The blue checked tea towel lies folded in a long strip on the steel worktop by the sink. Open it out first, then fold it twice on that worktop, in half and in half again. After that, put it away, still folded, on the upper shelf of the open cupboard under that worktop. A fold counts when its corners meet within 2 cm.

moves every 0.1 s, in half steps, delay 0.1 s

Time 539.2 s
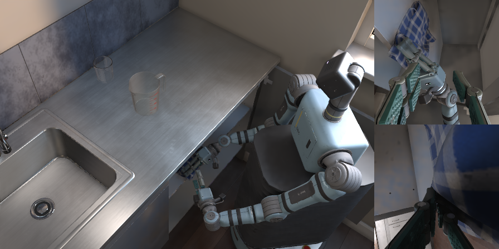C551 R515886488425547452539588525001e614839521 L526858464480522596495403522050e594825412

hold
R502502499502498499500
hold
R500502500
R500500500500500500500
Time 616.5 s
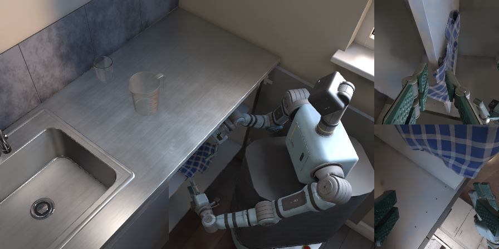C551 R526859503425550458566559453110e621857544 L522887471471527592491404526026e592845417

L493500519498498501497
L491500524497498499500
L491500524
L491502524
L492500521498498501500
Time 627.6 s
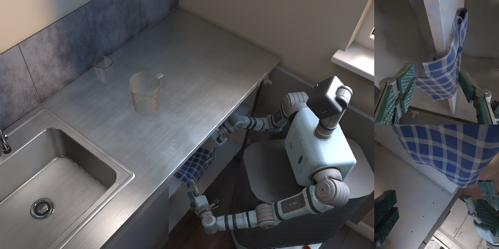C551 R526864503425550458566559453110e621861544 L522891470471529591491404528066e594851418

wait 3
L493500513
L488500523497498499500
L486502530495498497500
L488502527
L490502522496498499500
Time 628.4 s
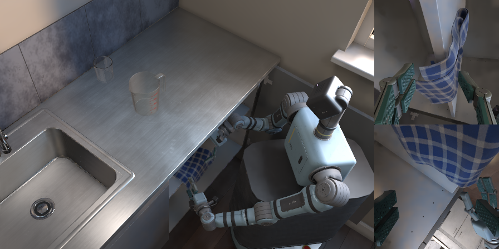C551 R526864503425550458566559453110e621862544 L520892474470531590490405529066e591849420

L491500518496498499500
L492498515496498499500
L492498515
L492500515496500499500
L494498514497500499494
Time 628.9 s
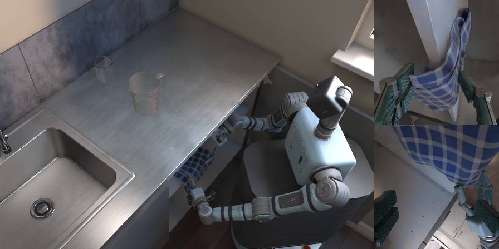C551 R526864503425550458566559453110e621862544 L517892479470534589489406532066e589846423

L498494507
L499492498500500500500
L503492495500502500500
L505490494503504501487
L504490492504504501500
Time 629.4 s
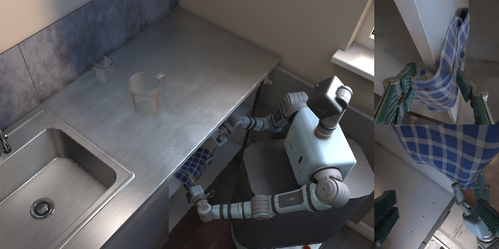C551 R526864503425550458566559453110e621861544 L517890480470535589489406533060e588845424

L506490492504504501500
L510490491505504503500
L510490491505502503479
L509492489504502501500
L511494488504502501500
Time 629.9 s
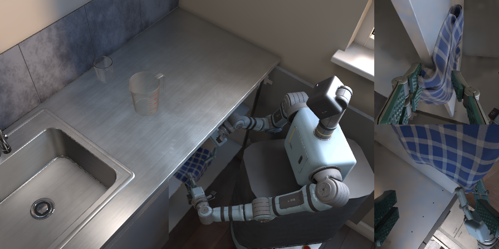C551 R526864503425550458566559453110e621861544 L518888478473531591491405530040e590847422

L511492488
L510492491503502501500
L506494494
hold
hold
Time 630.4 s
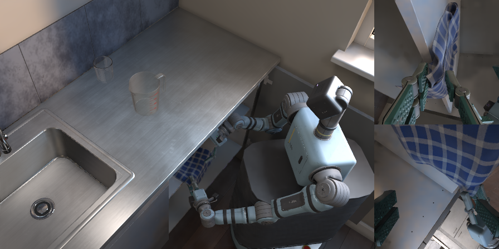C551 R526864503425550458566559453110e621861544 L521886476474529592492404528026e593850421

hold
L500500500
hold
L500500500500500500494
hold
L501500497
L503500497
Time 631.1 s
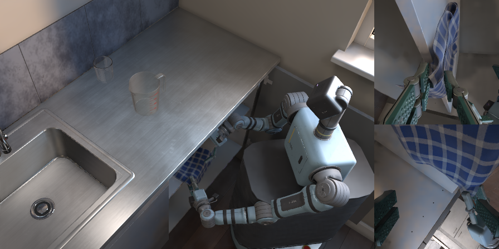C551 R526864503425550458566559453110e621861544 L521886476474529592492404528020e593850421

L503500497500500500490
L501502497500500500493
L500504500502500499494
L500506500
L500506500500500500493
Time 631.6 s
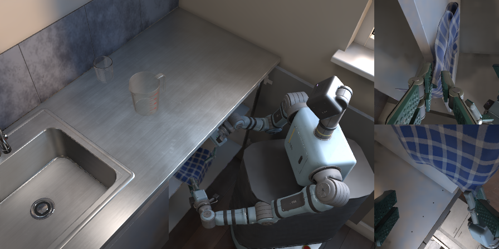C551 R526864503425550458566559453110e621861544 L521887475474529592492404528013e593850420

L499506498
L499504498500500500495
hold
L500500500
L498492501
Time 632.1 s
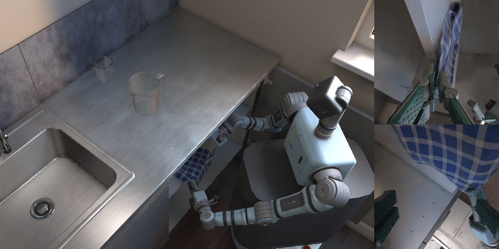C551 R526864503425550458566559453110e621861544 L521888475474528592492404527003e592849420

L498482501498502501500
L496476501
L497476503500502500500
L497476503502502499500
L496478501
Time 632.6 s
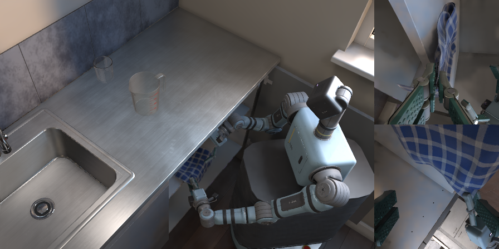C551 R526864503425550458566559453110e621861544 L520884475475530592492405529003e592849421

L498486501
hold
hold
hold
R501502491499496511490
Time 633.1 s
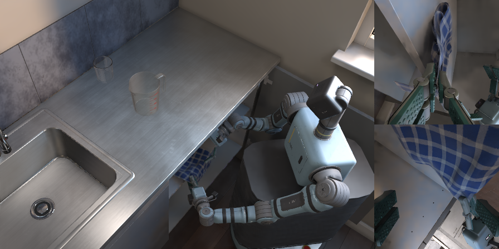C551 R526864503425550458566559453110e621861544 L520881475475529592492404528003e592849421

R503506484496492522500
R507506481496492527500
R507506481496492528500
R507504481494492529500
R507506483494490529500
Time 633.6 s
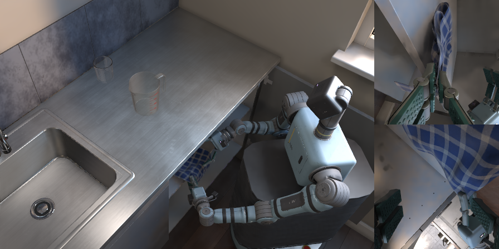C551 R527866498419534452556570455100e628863542 L520881475475529592492404528003e592849421

R512510486500490527500
R519514488505490528500
R524516488507490527500
R524518488507490527500
R524518488508490527500
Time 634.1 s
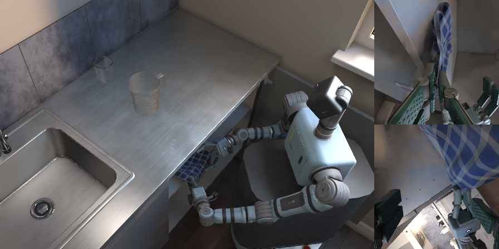C551 R531869495418514445540583461100e637863538 L520881475475529592492404528003e592849421

R522518489508492527500
R521524493510492526500
R518532496512494525500
R516536499514496525500
R516536499514498525500
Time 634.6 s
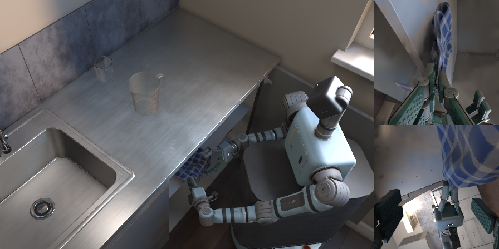C551 R537876493419500441521593471100e641863536 L520881475475529592492404528003e592849421

R516536499514498525500
R516536499514498523500
R513542502514500523500
R510550505514502523500
R509552508514504523500
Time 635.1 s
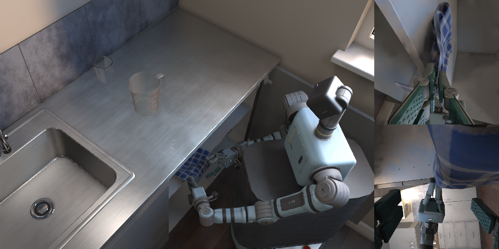C551 R541886493421489440499599483100e640864532 L520881475475529592492404528003e592849421

R505548509512506519500
R492528513508510512500
R479508519503512503500
R474498523502514499500
R474496523501514497500
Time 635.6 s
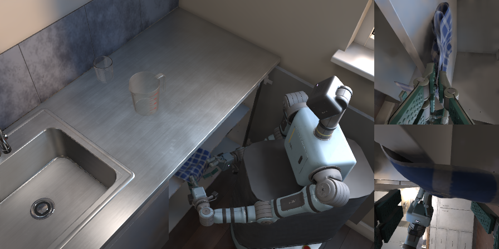C551 R539894497418482445485598490100e632865530 L520881475475529592492404528003e592849421

R483498514
hold
R501500502500502500500
hold
hold
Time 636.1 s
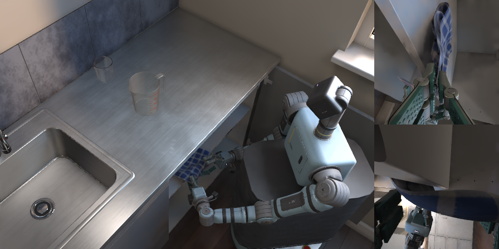C551 R536893499415483449485599491100e632865530 L520881475475529592492404528003e592849421

hold
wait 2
R487498506500514500500
R477494514500526500490
R487482511500520500500
R503468503500508500471
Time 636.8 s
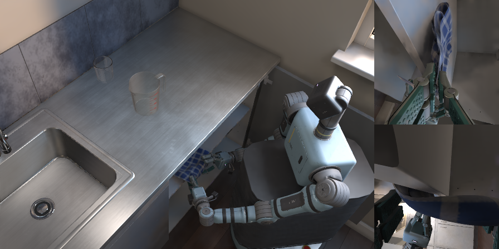C551 R533892501411483459485599493095e632866528 L520881475475529592492404528003e592849421

R517466493498498501500
R524472488499494503469
R520478490501494502500
R511480494501494502467
R505484494
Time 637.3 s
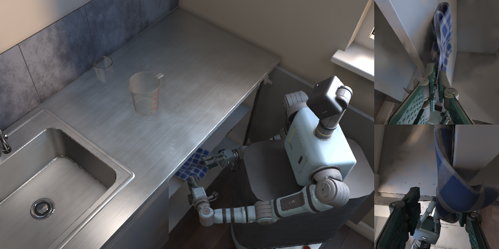C551 R537885499411483457485599493048e640865528 L520881475475529593492404528003e592849421

R501488496498498501460
R497498497498500501471
R495508497
R495512497
R497510497
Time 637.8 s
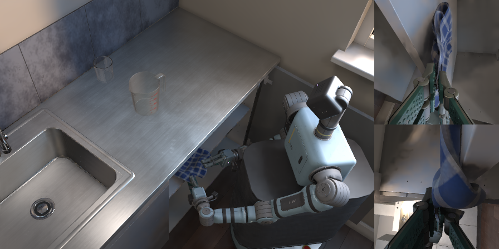C551 R537885498412482456484598492004e640865528 L520881475475529592492404528003e592849421

R497506499
hold
hold
hold
R501494502 L500506500
R499490503502502499500 L499514498
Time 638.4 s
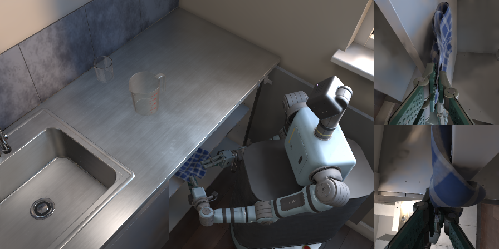C551 R536886498412482456484598492004e639865528 L520881475475529592492404528003e592849421

R497488503 L499518498
R496486501500504500500 L499520498499502503500
R496484501 L499520498
R498484501501504502500 L499518498498500501500
R499492503501502502500 L499510498
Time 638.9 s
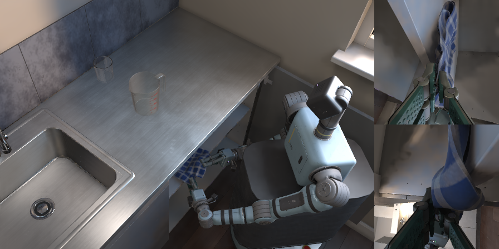C551 R536883499411484458485599493004e640865528 L520886475476528593493404528003e590847420

hold
R500500500
hold
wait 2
R492496502501504497500 L500498500
R487492504502508493500 L500494500500500500510
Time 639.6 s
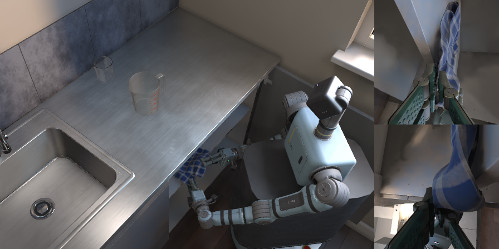C551 R536882499411483459484599493004e641864528 L520887475476529593493404528003e589847419

R483490507502510493500 L500492500
R485492507503512495500 L500492500502500499514
R485494507501512496500 L501492502
R488494508501512496500 L501494502500500500505
R492496509501510496500 L501496502
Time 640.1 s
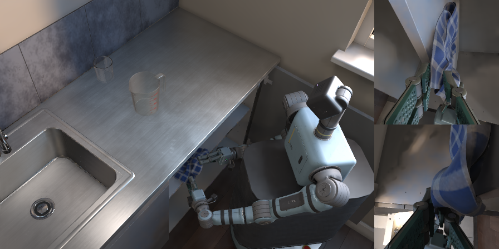C551 R532880501407488466489599496004e641865526 L520885475476529593493404528019e590847420

R497496509501508496500 L500494500
R499496509501506497500 L500496500
R501498508502506499500
R501498508
R502498506500502500500
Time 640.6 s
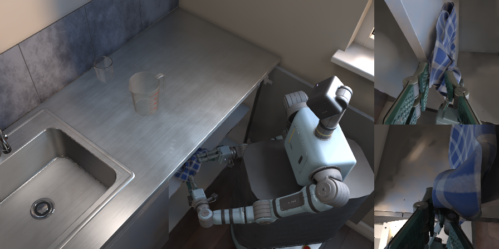C551 R531879503404491472492600498004e642864525 L520884475476529593493404528025e590848420

R501500504500502500500
L500500500
hold
hold
hold
L501506502502498499526
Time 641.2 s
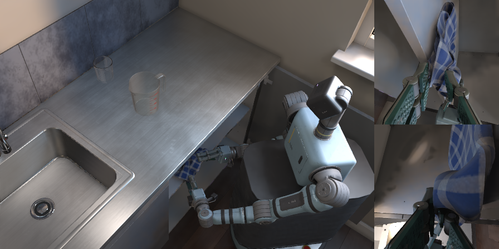C551 R531879504404491474491600498004e642864526 L520884475476529593493404528025e590848420

L502514506504494501540
R503502495500494500500 L501518508504494501540
R507506487499490503500 L499518509503496501538
R511510482498486507500 L498512507503498501500
R513512481496484508500 L499506503
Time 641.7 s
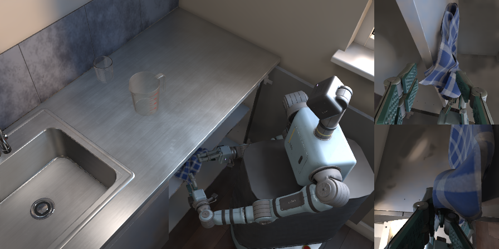C551 R531879503405490471491600497004e642864526 L520888477473526593492403525069e590847420

R514512485498482507500
R515510487499482504500
R515508487499484503500
R515506487499486503500
R512504490499488503500
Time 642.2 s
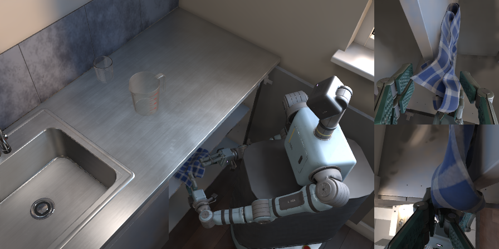C551 R535882498411484458486599493004e640865528 L520888477472526593493403525070e589847420

R510502493499492503500
R505502494
R501502497500498500500
hold
hold
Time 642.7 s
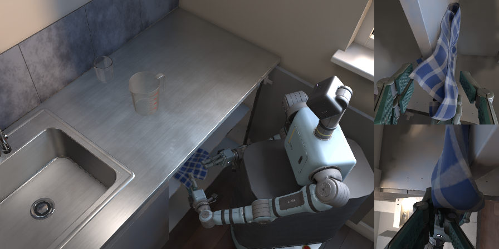C551 R537883497414483453485598491004e640865529 L520889477472526593493403525070e589847420

hold
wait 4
L498504501500500500510
L496508501
R499502496500498500500 L492508496500498500500
R496504493500496500500 L491506490497496499500
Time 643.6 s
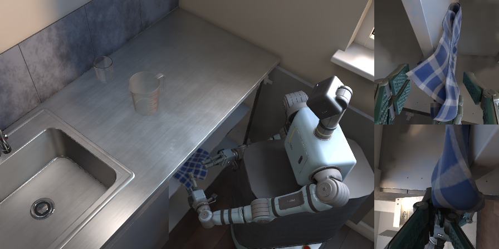C551 R537883497414483453485598491004e640865529 L519889477472525593493403524080e587845420

R494504489500494500500 L489504487497494499500
R494506489 L491504486500494500500
R495506491500496500500 L495502491
R493506492500494500500
R493506492502494499500
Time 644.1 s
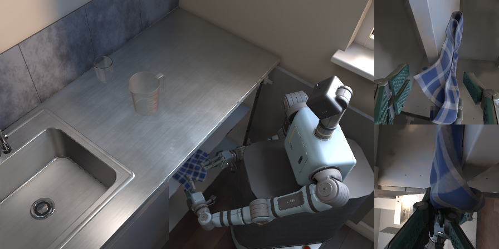C551 R536884494415482450485598491004e637865528 L517890475469526591492403524080e586844419

R495504491502494499500 L500500500
R498502494
hold
hold
hold
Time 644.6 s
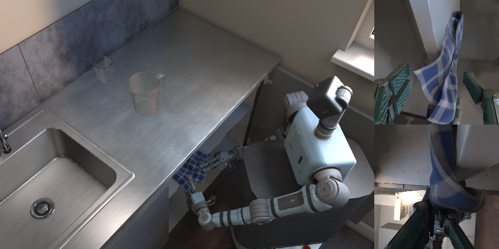C551 R535885493417483446485599491004e634866528 L517890475469526591492403524080e586844419

L499500498
L491498490500498500500
L484496482500494500500
L481496479500494500500
L483496480500494500485
L488490483
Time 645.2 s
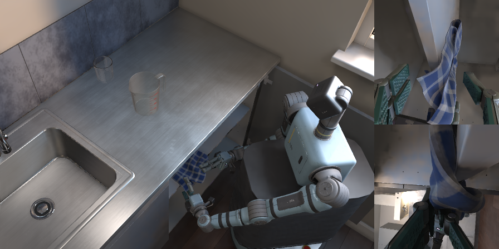C551 R535885493417483446485599491004e634866528 L514890471466526590491403524080e584842417

L498484486500500500474
L506480486500502500500
L512482484500504500473
L514486485500504500500
L511492488501504502460
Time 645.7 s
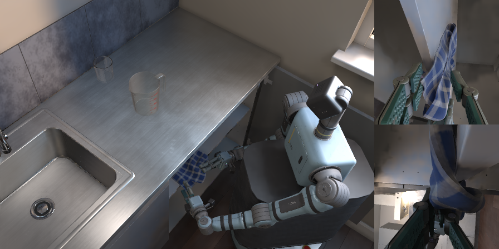C551 R535885493417483446485598491004e634865528 L514886467466527590491404525035e588846416

L506500494503502501470
L503506497
L501508497
L501510497
hold
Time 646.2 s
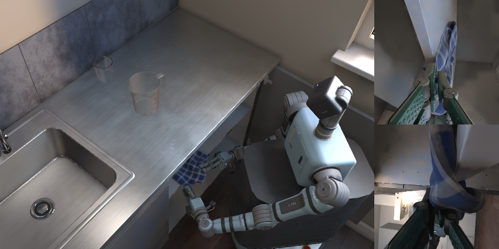C551 R535885493417483446485599491004e634865528 L515887465467526591491403524002e589847414

hold
hold
L500500500
R498496501 L500496500
R497484505498502501500 L496480501
R498472507498506501500 L495466504498500501500
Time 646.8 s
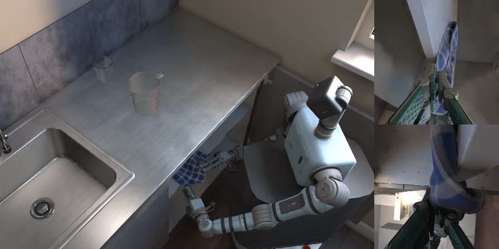C551 R534885493417483446485598491004e634865528 L515887465467526591491403524002e589847414

R499466509500508500500 L494458508
R497464509500508500500 L493456511
R493466513498506501500 L490460514
R491468511499506503500 L490462514
R493470511499506503500 L489466512
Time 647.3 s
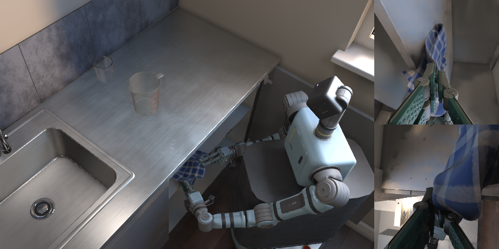C551 R533876496414483451486599491004e638865529 L513876468467527591491404525002e591849416

R495476510498506501500 L490474509
R496486508500504500500 L495486506
R499494503 L499494503500500500500
hold
hold
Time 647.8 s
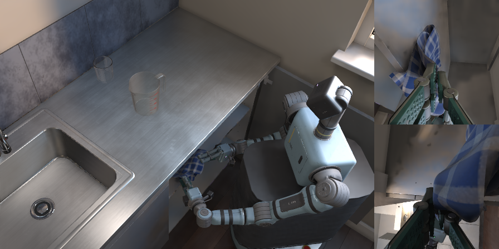C551 R532872497413483454485599492004e639864531 L512872469467526591491404525002e590848418

hold
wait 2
R493502490500496500500
R485506480500492500500
R484516476500490500500
R491526478500490500500
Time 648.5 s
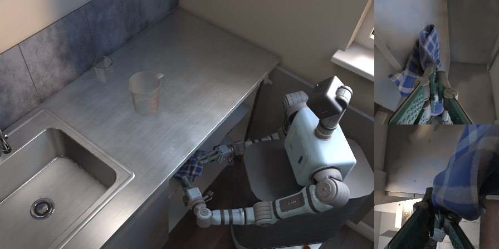C551 R530873495414482451485598491004e637865529 L512872469467527591491404525002e590848418

R494534481500490500500 L500500500
R497536484502490499500
R499534490501492497500
R502534493501494497500
R503526497
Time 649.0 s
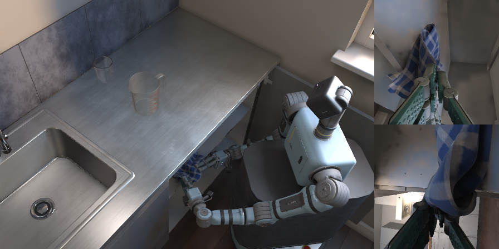C551 R529882490418482445485598490004e631866527 L512872469467526591491404525002e590848418

R502520499
R502512499
R500504500
hold
hold
hold
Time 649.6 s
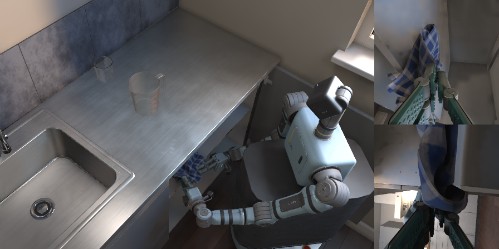C551 R530885490419482444485598490004e629866526 L512872469467526591491404525002e590848418

R508500504 L502508499
R513500508500502500500 L504518501
R516500512500504500500 L506522500
R516502512500506500500 L506522500
R516502510 L506522498
R516502510498504501500 L504522499
